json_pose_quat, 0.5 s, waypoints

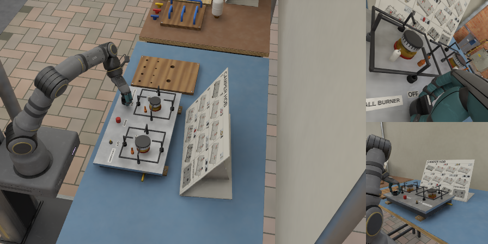R 359 308 62, 0 0 -100, 66 -75 0, 24, tips 13 19 104, 20 55 105, 5 57 105. Base. Camera 750 -765 1229, -9 65 -76, 99 17 3
{"arm": {"position": [0.359, 0.308, 0.062], "rotation": [0.001, -0.936, -0.352, -0.001], "gripper": 0.024, "thumb": [0.013, 0.019, 0.104], "index": [0.020, 0.055, 0.105], "middle": [0.005, 0.057, 0.105]}, "base": [0.000, 0.000, 0.000]}

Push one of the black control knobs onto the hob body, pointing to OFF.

{"arm": {"position": [0.359, 0.308, 0.064], "rotation": [0.001, -0.936, -0.351, 0.002], "gripper": 0.032, "thumb": [0.013, 0.014, 0.104], "index": [0.020, 0.059, 0.105], "middle": [0.005, 0.060, 0.105]}}
